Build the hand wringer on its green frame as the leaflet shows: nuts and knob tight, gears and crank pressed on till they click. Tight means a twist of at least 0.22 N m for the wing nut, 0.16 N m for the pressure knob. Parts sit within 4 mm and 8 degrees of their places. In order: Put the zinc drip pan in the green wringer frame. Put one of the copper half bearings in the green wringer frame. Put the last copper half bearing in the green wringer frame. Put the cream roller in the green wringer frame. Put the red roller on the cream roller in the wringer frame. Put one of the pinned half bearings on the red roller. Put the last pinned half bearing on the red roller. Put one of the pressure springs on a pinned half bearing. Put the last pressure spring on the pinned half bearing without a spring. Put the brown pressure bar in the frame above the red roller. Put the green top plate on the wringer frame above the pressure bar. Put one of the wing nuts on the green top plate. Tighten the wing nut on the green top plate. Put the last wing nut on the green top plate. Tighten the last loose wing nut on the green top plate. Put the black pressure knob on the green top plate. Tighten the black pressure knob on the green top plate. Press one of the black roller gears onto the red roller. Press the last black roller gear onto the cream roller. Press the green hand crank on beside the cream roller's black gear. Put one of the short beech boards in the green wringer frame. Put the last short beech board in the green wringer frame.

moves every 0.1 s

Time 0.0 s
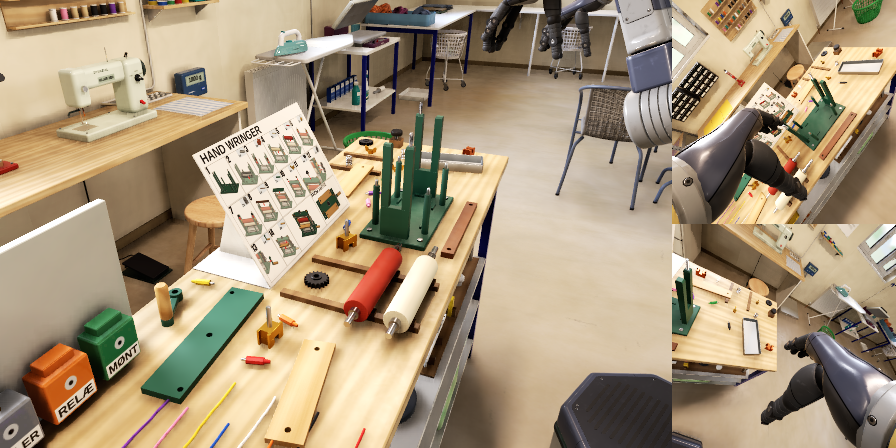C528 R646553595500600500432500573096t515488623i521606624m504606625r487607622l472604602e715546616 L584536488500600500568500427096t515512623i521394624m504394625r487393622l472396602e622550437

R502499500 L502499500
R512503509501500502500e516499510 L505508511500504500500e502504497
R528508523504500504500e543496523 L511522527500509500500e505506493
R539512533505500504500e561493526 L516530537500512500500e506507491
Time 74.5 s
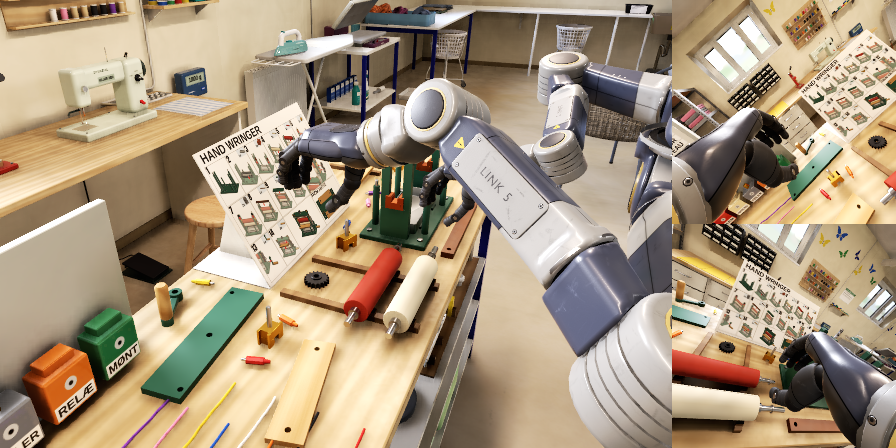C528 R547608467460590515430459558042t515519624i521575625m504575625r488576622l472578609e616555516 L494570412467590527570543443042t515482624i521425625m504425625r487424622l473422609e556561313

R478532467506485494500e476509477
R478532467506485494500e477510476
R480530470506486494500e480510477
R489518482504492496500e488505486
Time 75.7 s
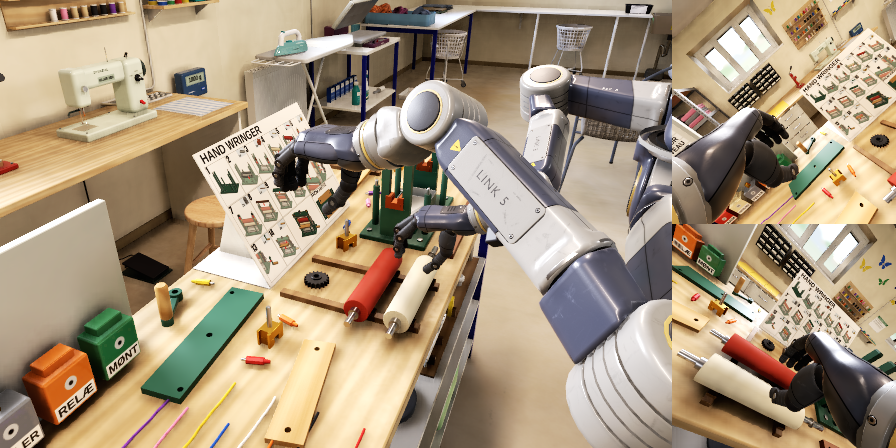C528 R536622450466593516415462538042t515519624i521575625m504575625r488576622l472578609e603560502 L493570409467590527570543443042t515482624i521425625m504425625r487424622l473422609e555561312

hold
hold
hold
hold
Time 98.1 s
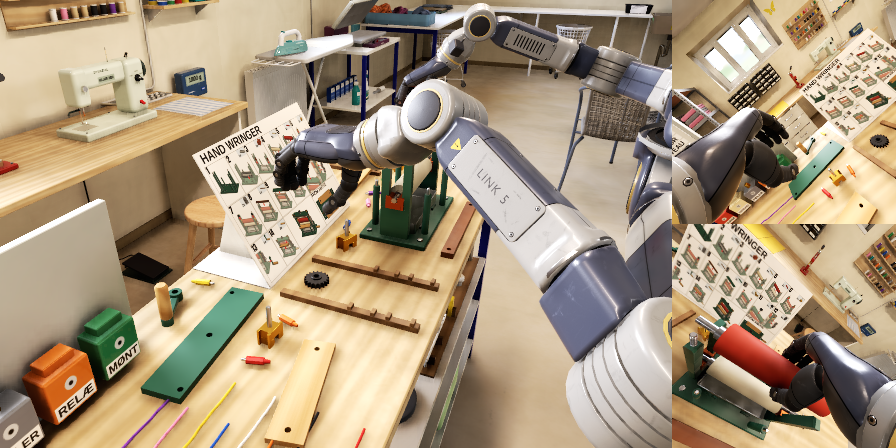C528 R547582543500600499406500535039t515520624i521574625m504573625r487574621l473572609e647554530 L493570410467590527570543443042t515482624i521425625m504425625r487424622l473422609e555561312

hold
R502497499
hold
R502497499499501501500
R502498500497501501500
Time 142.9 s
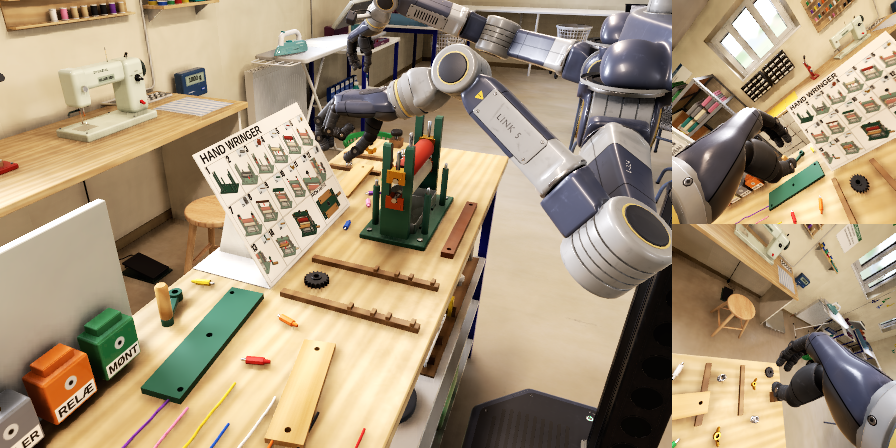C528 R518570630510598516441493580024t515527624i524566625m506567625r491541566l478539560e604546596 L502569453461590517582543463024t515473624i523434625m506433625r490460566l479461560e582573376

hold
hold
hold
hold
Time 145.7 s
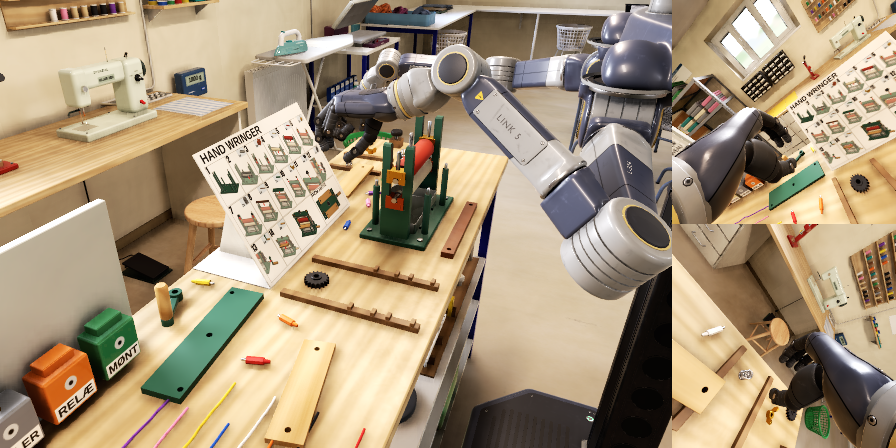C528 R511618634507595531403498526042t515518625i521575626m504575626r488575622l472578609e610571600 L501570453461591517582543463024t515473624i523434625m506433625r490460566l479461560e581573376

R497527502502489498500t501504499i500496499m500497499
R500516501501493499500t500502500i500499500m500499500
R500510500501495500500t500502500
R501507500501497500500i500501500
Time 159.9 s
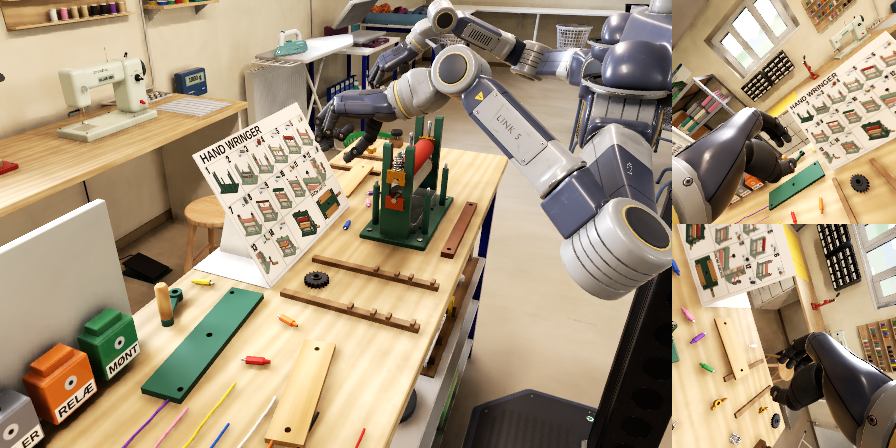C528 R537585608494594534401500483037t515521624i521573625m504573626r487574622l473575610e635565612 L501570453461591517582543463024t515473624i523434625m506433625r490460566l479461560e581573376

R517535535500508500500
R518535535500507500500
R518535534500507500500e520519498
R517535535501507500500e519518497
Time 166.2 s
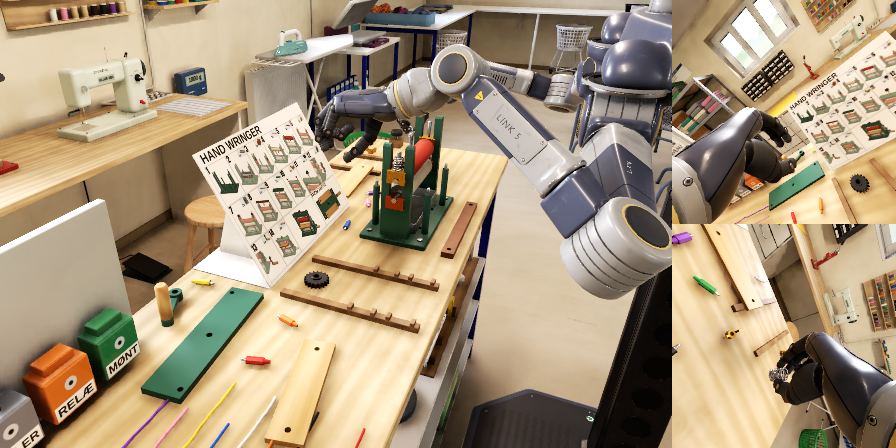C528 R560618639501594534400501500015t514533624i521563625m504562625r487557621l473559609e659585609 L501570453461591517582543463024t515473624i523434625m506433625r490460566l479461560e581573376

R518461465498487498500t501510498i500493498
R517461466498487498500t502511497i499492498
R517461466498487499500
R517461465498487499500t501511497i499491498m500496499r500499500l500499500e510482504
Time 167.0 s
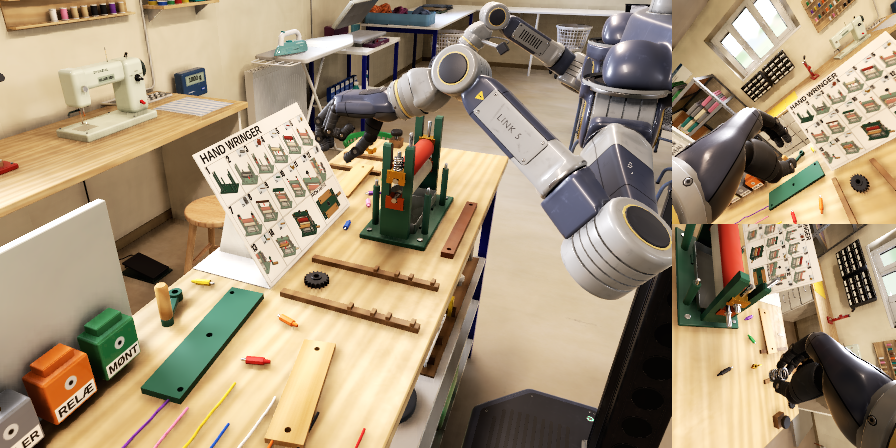C528 R574584608491595529408503460014t515533624i521563626m503561625r487556621l473558609e668572612 L502569453461591517582543463024t515473624i523434625m506433625r490460566l479461560e581573376

R505471462498482498500i500493498m501497499e488483505
R499478463497482498500t501509498i500494498e482484505
R494485465497482498500t501508498e479489505
R490491467498481498500t501507498m500498499e473493504
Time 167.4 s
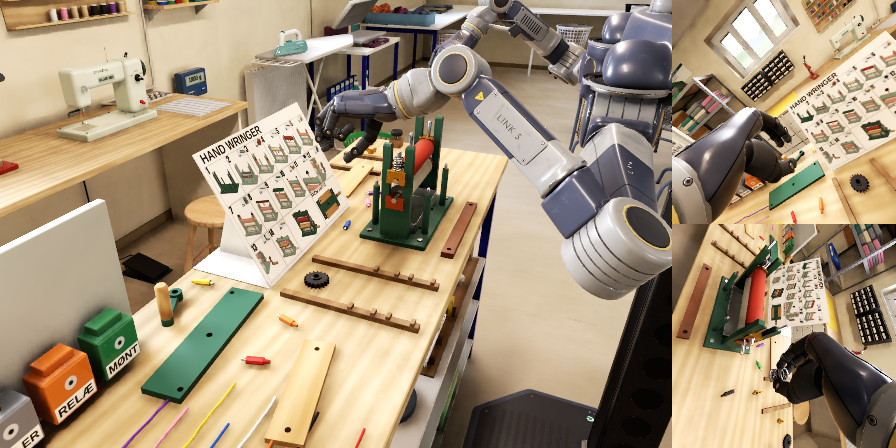C528 R572576592487597523423504436014t515532624i521563626m504561625r487556621l473558609e661566614 L501570453461591517582543463024t515473624i523434625m506433625r490460566l479461560e581573377

R486494469498481498500t501506498i499495498e471495503
R484497470497482499500t501505499i499496499e470496501
R484499470498482499500t501506498
R484500470498482498500t501508498i500495498
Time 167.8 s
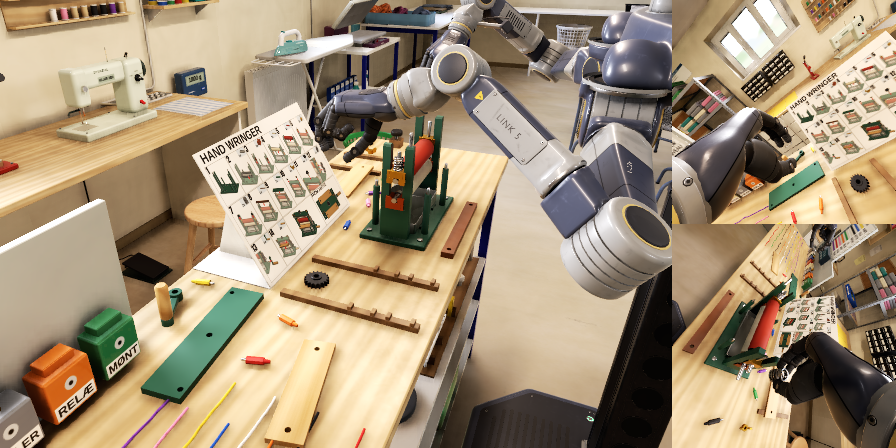C528 R565575579484597516445504417015t515532624i521563626m504561625r487556621l473558609e648564614 L501570453461591517582542463024t515473624i523434625m506433625r490460566l479461560e581573377

R485504474498484499500t501509498i500494498
R488512479498487500500
R493515487499492500500t500508498
R498512495500497500500
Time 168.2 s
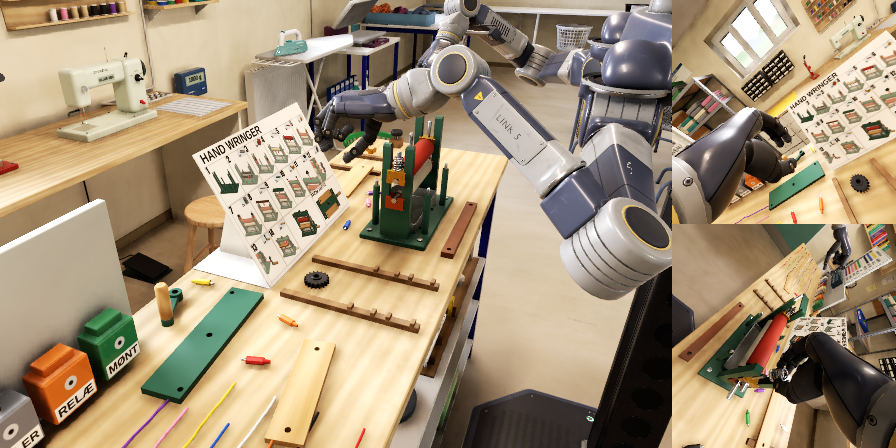C528 R560580570483598511459503409014t515533624i521563625m504561625r487556621l473558609e638567613 L501570453461591517582542463024t515473624i523434625m506433625r490460566l479461560e581573376

R502507499500499500500
R502502500m500497499
hold
hold
R501500500500500503500e505501501
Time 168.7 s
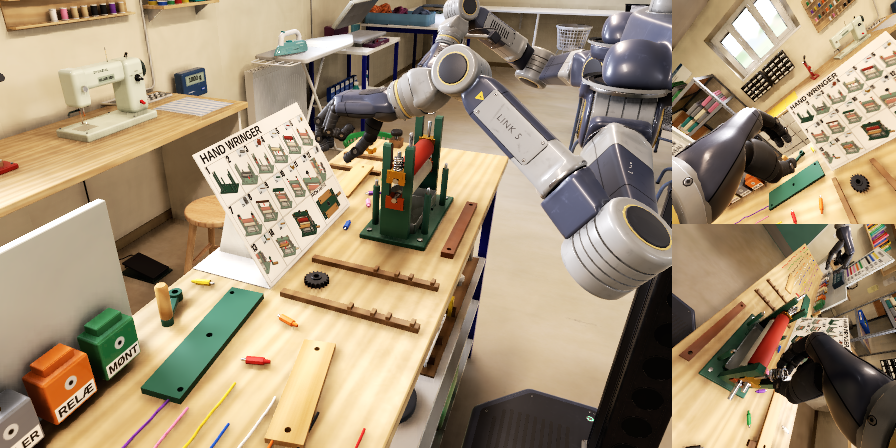C528 R560581570483598511460503408014t515533624i521563625m504561625r487556621l473558609e638568612 L501570453461591517582543463024t515473624i523434625m506433625r490460566l479461560e581573376

R502502501501501506500
R502509501501501505500
R501514500
R501515501
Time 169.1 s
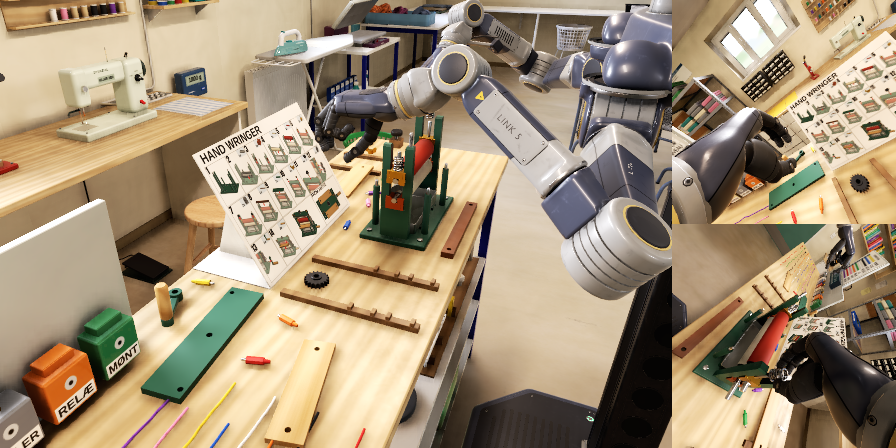C528 R560585570477597512459501409014t515533624i521563625m504561625r487557621l473558609e641572612 L502569452461590517582543463024t515473624i523434625m506433625r490460566l479461560e581573376

R501514501
R502519500
R502523500e506512497
R502520501
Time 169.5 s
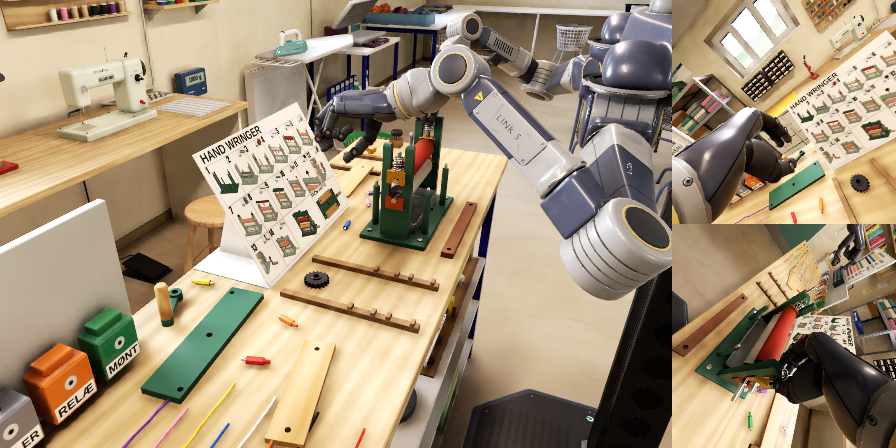C528 R559593570477597512459501409014t515533624i521563625m504561625r487560622l473558609e644577611 L501570452461591517582542463024t515473624i523434625m506433625r490460566l479461560e581573376

R502512502t501510497i499493498r501495498
R502505502t501511497
Rt501512497
Rt501512496i500492498r501496499
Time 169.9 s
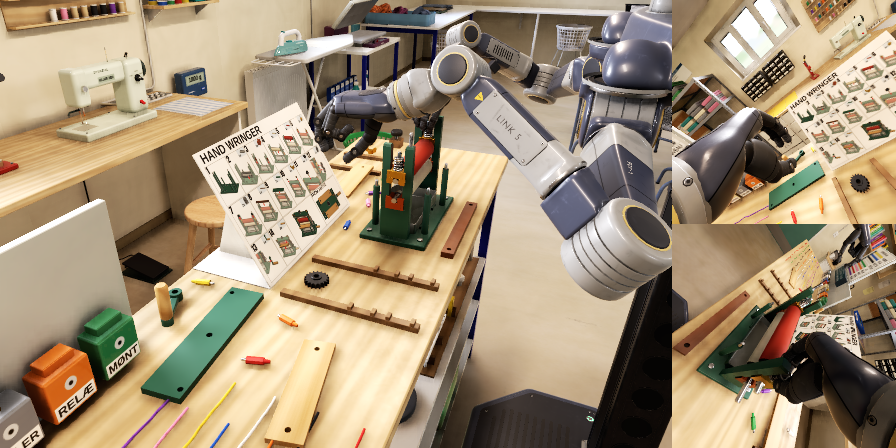C528 R559596570477597512459501409014t515533624i521563625m504561625r487559622l472559609e644579611 L501570452461591517582542463024t515473624i523434625m506433625r490460566l479461560e581573376

hold
R502500501500500500500
hold
hold
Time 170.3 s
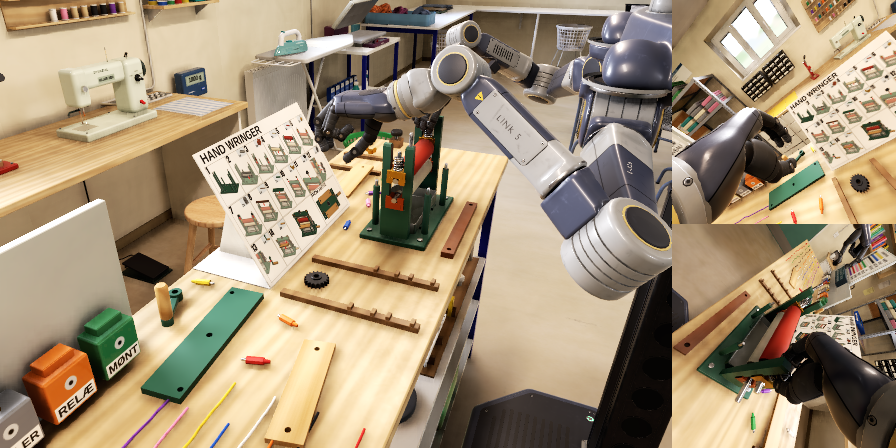C528 R559596570477597512460501408014t515533624i521563626m504561625r488560622l472559609e644579611 L501570452461591517582543463024t515473624i523434625m506433625r490460566l479461560e581573376

hold
Rt501509497i499494498
Rt501504499i500497499m500499499r500498499
Rt500499500i500501500m500501500r500501500l500501500
Rt500498500i500502500m500502500r500502500l500502500
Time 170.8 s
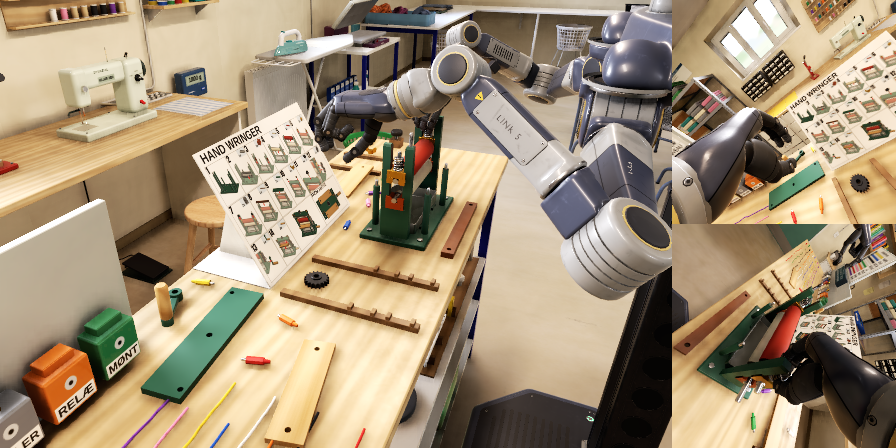C528 R559596570477597512460501408016t515531624i521564626m504562625r487561622l472560609e644579611 L501570452461591517582543463024t515473624i523434625m506433625r490460566l479461560e581573376

Rt500497500i500503500m500504500r500503500l500503500
R501499500t500497500i500504500m500504500r500504500l500503500
Rt500491500i500509500m500510500r500512499l500510500
Ri500507500l500511500
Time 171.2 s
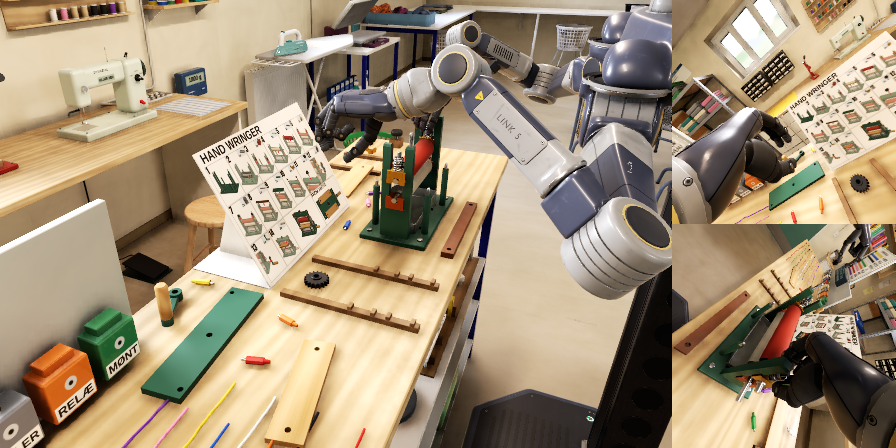C528 R560596571477597512459501409030t514525624i521571626m504569625r487570622l472567609e644579611 L501570453461591517582543463024t515473624i523434625m506433625r490460566l479461560e581573377

Ri500504500r500507500l500511500
Rr500502500
hold
hold
R501499500
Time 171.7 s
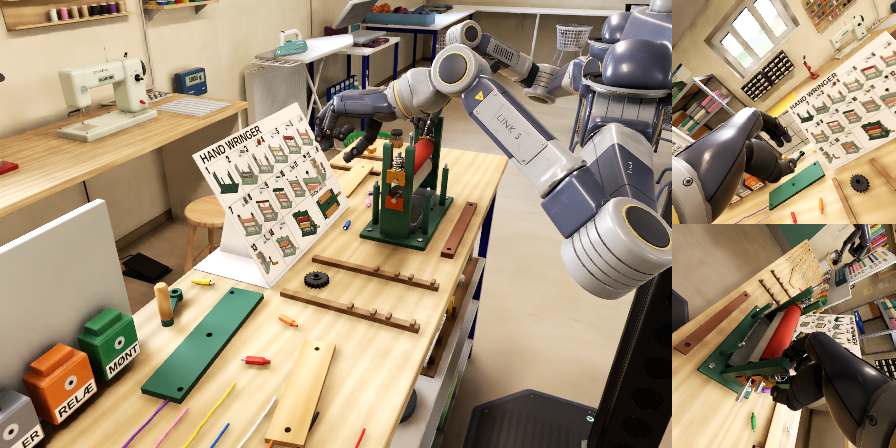C528 R559596570477597512459501409036t514521624i521573626m504573625r487574622l472575609e644579611 L501570453461591517582543463024t515473624i523434625m506433625r490460566l479461560e581573376

R501488500
R502473501
R503466498499503499500
R503466493498508499500e495476505
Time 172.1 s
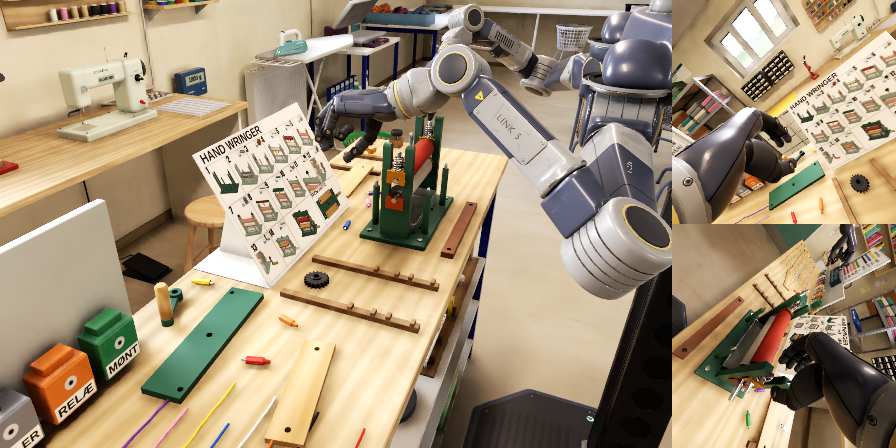C528 R560585570478597511456501410036t514521624i521573626m504573625r487574622l472575609e642574612 L501570453461591517582543463024t515473624i523434625m506433625r490460566l479461560e581573376

R505474488497512499500e500482504
R507484484496516499500e502489502
R507489483496518499500e503491502
R507491483495518498500e502490502
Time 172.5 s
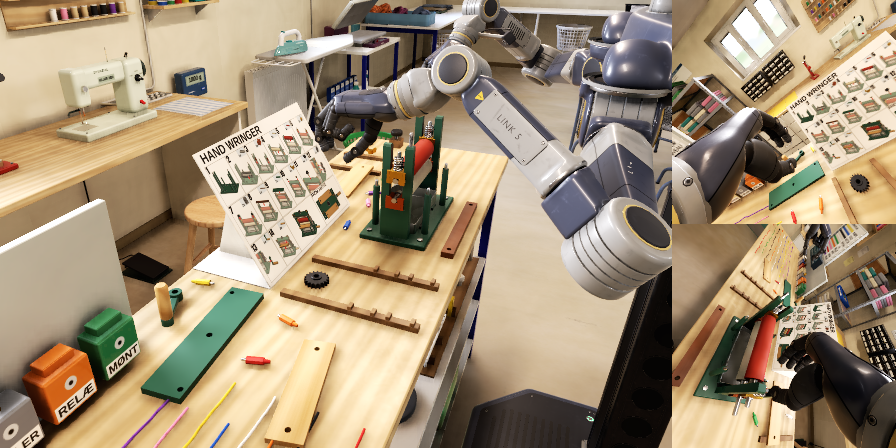C528 R562577563483598511436497424036t514521624i521573626m504573625r487574622l472575609e643567613 L501570453461591517582543463024t515473624i523434625m506433625r490460566l479461560e581573376

R507492483495518498500e502489502
R507493483495518499500e501488501
R507496482495518499500
R508499482495519498500
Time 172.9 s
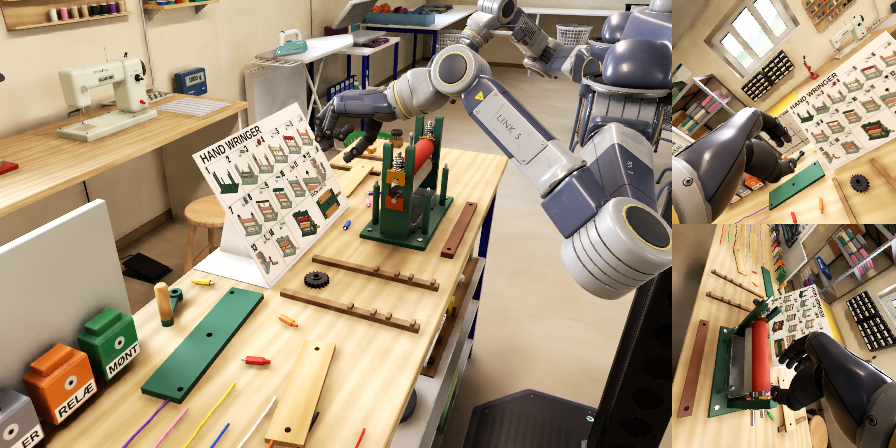C528 R565575555488599508417494445036t514521624i521573626m504573625r487574622l472575609e643562614 L501570453461591517582542463024t515473624i523434625m506433625r490460566l479461560e581573376

R507503483495519498500
R507508483495518499500
R507514483495518499500
R508519483495518498500e492491499
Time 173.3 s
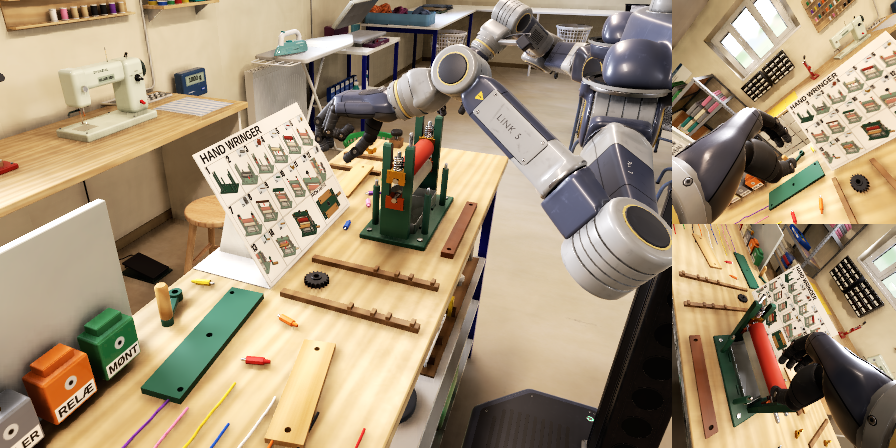C528 R568580547492600503405493471036t514521624i521573626m504573625r487574622l472575609e641558614 L501570453461591517582543463024t515473624i523434625m506433625r490460566l479461560e581573376

R508528483495518498500
R508537483495518499500
R508542482495518499500
R507544483496518498500
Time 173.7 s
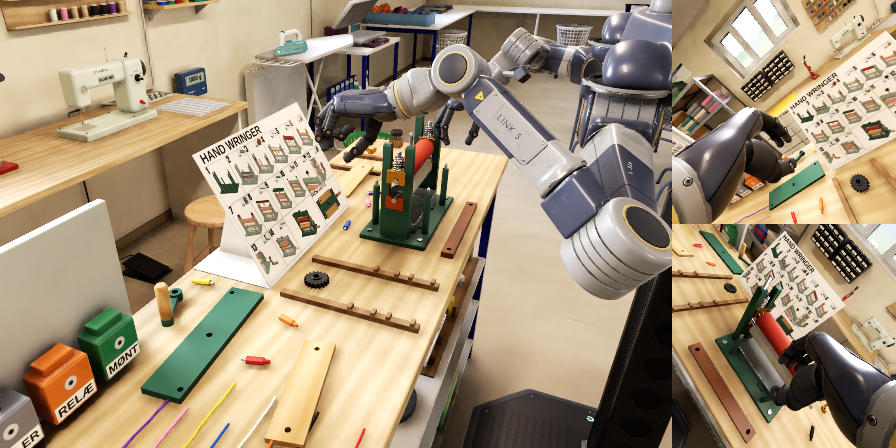C528 R571597539495600498400495499036t514521624i521573626m504573625r487574622l472575609e635559613 L501569453461591517582543463024t515473624i523434625m506433625r490460566l479461560e581573376

R507545483496519498500
R508546483495519499500e469524486
R508545483495518499500e471529482
R507543484496518499500e472532480
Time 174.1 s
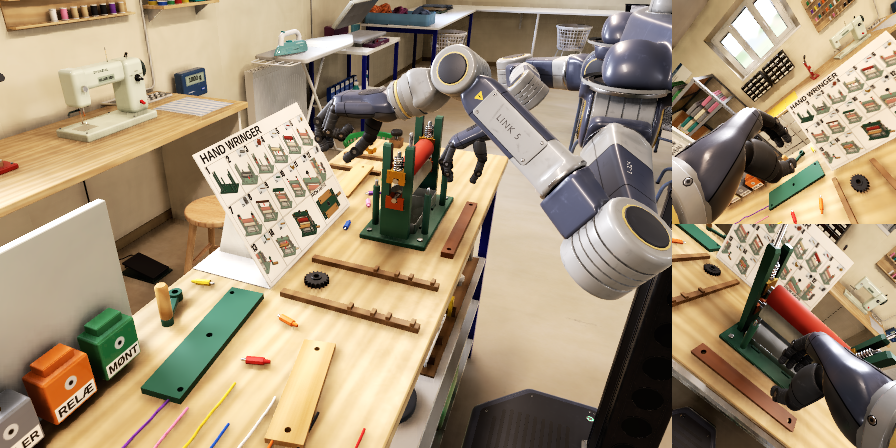C528 R574618531496600492404498527036t514521624i521573626m504573625r487574622l472575609e621570607 L501570452461591517582542463024t515473624i523434625m506433625r490460566l479461560e581573376

R506533488497514499500
R504520493498508500500
R503512496499505500500
R503508498499503500500
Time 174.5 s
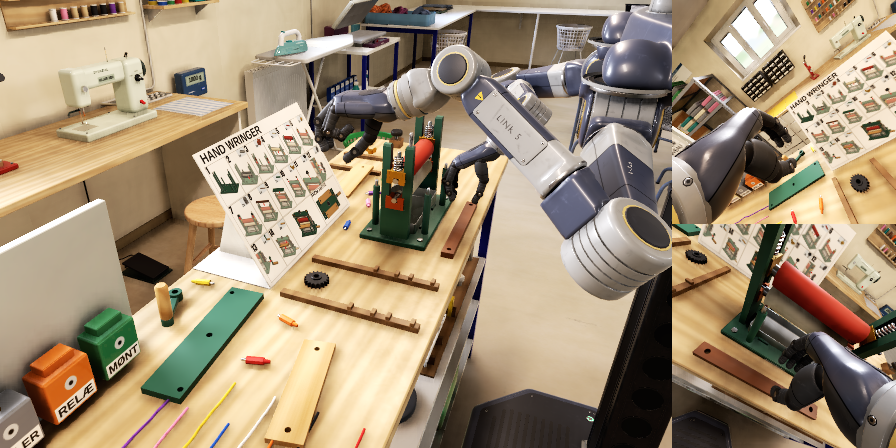C528 R576627528495599489408500539036t514521624i521573626m504573625r487574622l472575609e616579601 L501570452461591517582542463024t515473624i523434625m506433625r490460566l479461560e581573376

R502506498499502500500
R502505499
R501504499500501500500
R501503500
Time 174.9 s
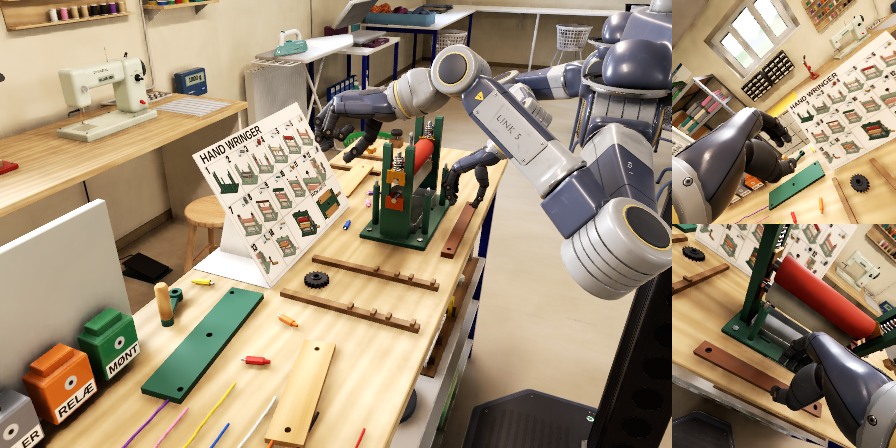C528 R576629527495599489408500540036t514521624i521573626m504573625r487574622l472575609e616581600 L501570452461591517582543463024t515473624i523434625m506433625r490460566l479461560e581573376

R501502500
hold
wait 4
R502500501
hold
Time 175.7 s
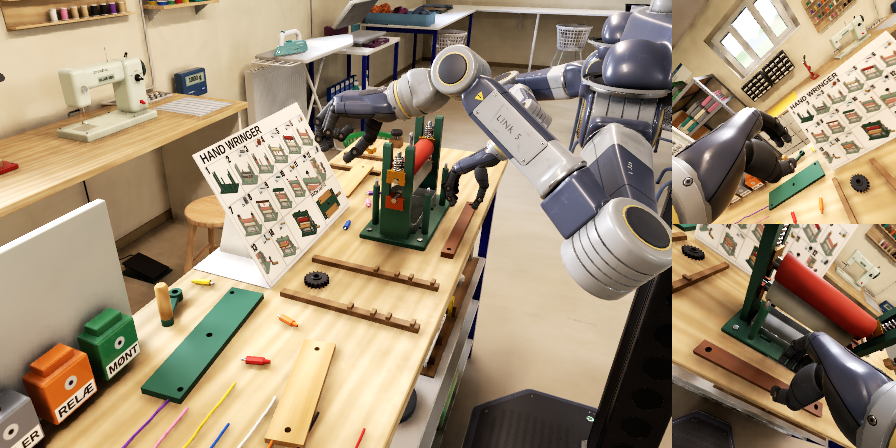C528 R576630528495599489408500540036t514521624i521573626m504573625r487574622l472575609e616582600 L501570452461591517582543463024t515473624i523434625m506433625r490460566l479461560e581573376

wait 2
Rt501497501i500503501m500501501r500499500
Rt500489502i501513502m501508502r501490496l501496500
Rt500477501i501521501m501520502r501476482l504479493
Rt500472499i502527498m502527500r502467458l507465475
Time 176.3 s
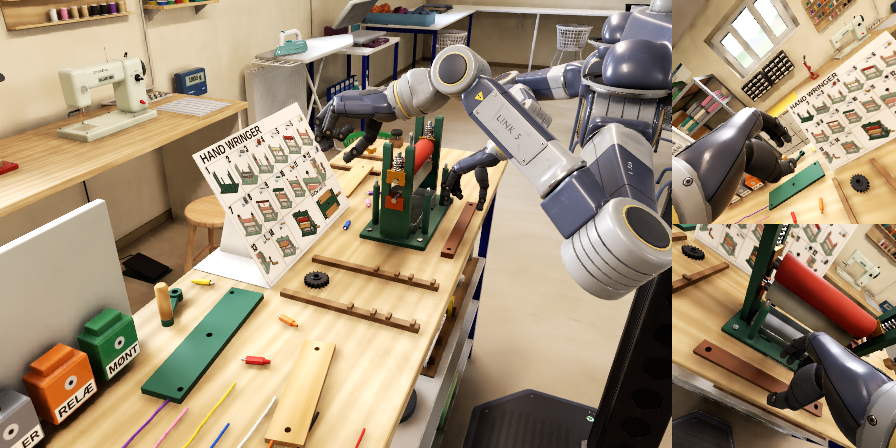C528 R576630528495599489408500540069t514505626i522590627m504587628r488555609l475561605e616582600 L501570452461591517582543463024t515473624i523434625m506433625r490460566l479461560e581573376

Rt501478497i502518498m502524498r502478453l506470458
Ri501511498r501493466l503486462
Rt500495499l501498479
hold
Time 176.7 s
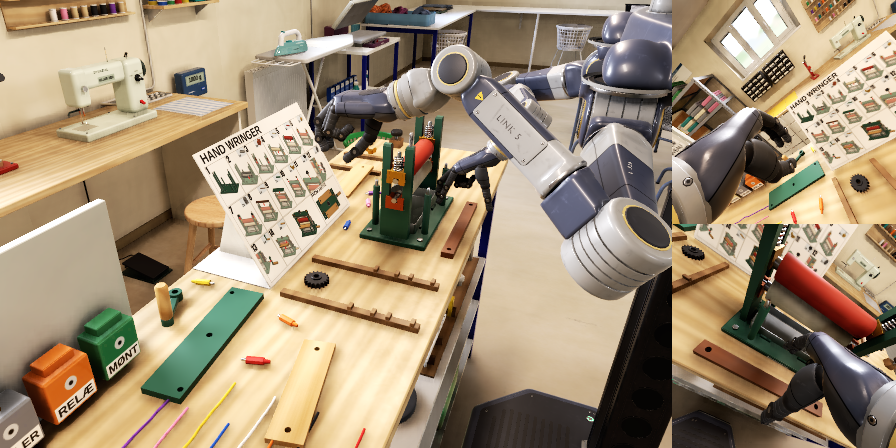C528 R576630528495599489408500540096t515488623i524605625m506606625r490540567l479538563e616582600 L501570452461591517582543463024t515473624i523434625m506433625r490460566l479461560e581573376

Rt500506501i500497501m500498500r500500499l500501496
Rt500512502i500489501m500489500
Rt500513501i500488500m500488500
Rt500512500i500491499m500488500
Rt500510500i500491499m500488500
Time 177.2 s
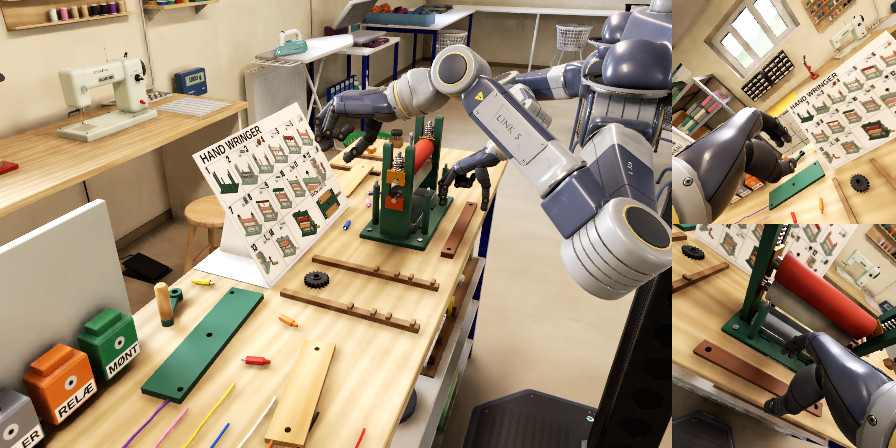C528 R576630528495599489408500540075t515502625i523592625m506594625r490540566l479539560e616582600 L501570452461591517582543463024t515473624i523434625m506433625r490460566l479461560e581573376

Rt500512500i500488500m500488500
Rt500513500i500487500m500488500
Rt500511500i500488500m500488500
Rt500508500i500495500m500495500
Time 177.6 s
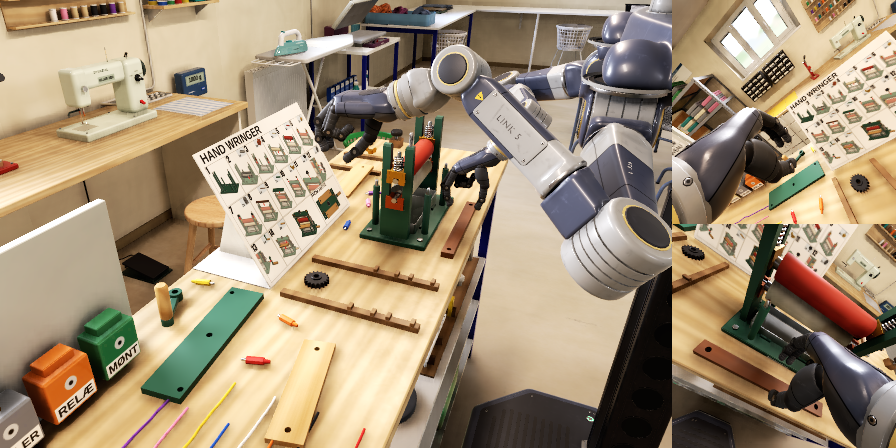C528 R576630528495599489408500540046t515517625i523577625m506578625r490540566l479539560e616582600 L501570452461591517582543463024t515473624i523434625m506433625r490460566l479461560e581573376

Rt500502500i500496500m500495500
Rt500499500i500499500m500499500
Rt501510498i500494499m500493498r500500498l500500498
R501501500t500503499i500499500m500498499r500500499l500500499
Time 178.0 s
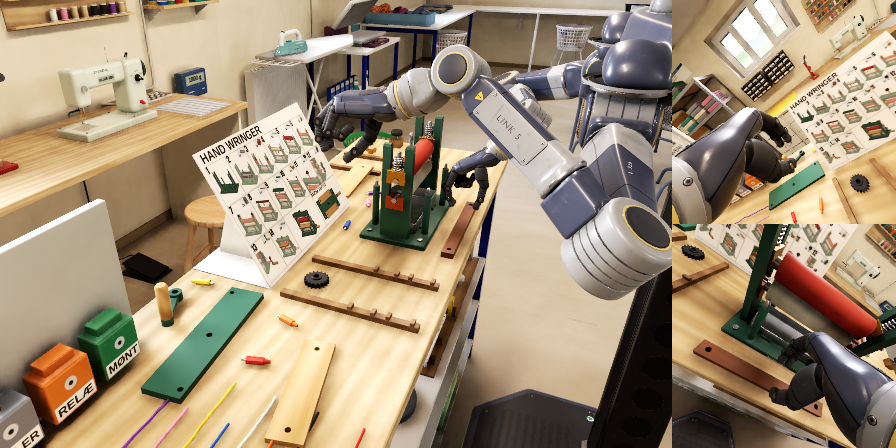C528 R576630528495599489408500540037t515520624i523573625m506573625r490540566l479539560e616582600 L501570452461591517582543463024t515473624i523434625m506433625r490460566l479461560e581573376

R501511500t501512498i500494500m500494499r500500498l500500498
R500525499t499496501i500502501m500502501r500500501l501500501e502507498
R500529499e502507498
R500525499e503507498
